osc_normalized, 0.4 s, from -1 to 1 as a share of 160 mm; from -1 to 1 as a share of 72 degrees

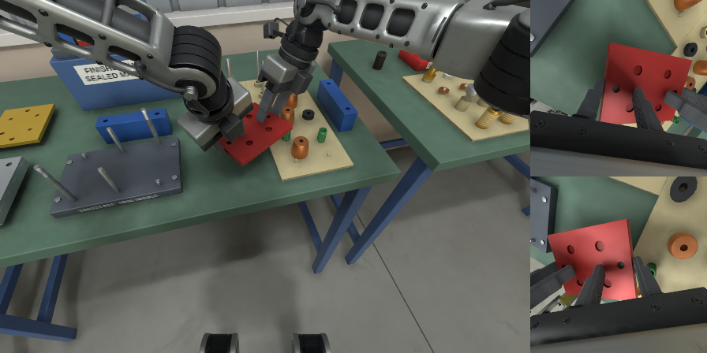R 551 -8 84, -8 36 -93, 73 -61 -30, 43. L 470 71 81, 38 -6 -92, 63 -71 31, 43. Base. Head 0 52. Camera 116 0 417, 62 0 -79, 0 -100 0

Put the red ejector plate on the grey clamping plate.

[-0.108, 0.321, -0.291, 0.005, -0.001, 0.162, 0.27, -0.182, 0.225, -0.288, -0.001, -0.001, 0.158, 0.27, 0.000, 0.000, 0.000, 0.000, 0.000]
